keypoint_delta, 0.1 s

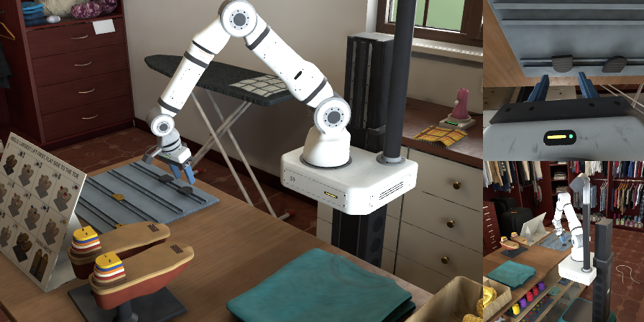R -195 737 1543, 24 94 26, -74 0 67, 56. Base. Camera 806, -1 41 91, 100 2 0

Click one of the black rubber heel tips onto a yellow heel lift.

R501517501500499500500499500
